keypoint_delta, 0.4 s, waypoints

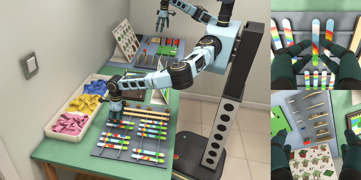R 217 477 1572, 0 100 0, -48 0 -88, 112, tips 19 -66 131, 19 66 131, -19 66 131, -19 -66 131. L -80 733 815, 0 100 0, 19 0 98, 19, tips 18 17 131, 19 -17 131, -19 -17 131, -19 17 131. Base. Camera 798, 1 56 83, 100 -2 0

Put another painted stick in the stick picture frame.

R500500500500500500500500500 L503534499500500502500501502t500500500i500500500m500500500r500500500 B500500500
